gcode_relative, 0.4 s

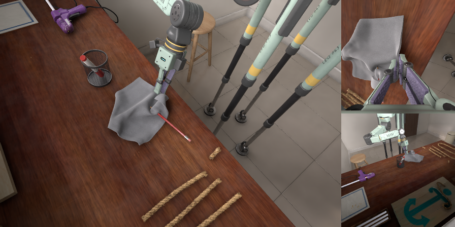R 465 351 776, 19 33 -93, -47 -79 -38, 4. Camera 409 791 1312, 0 -54 -84, -98 -16 10

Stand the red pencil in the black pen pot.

G91 G1 X-0.3 Y-1.6 Z-1.0 A-0.1 B0.1 C0.4 S6.5
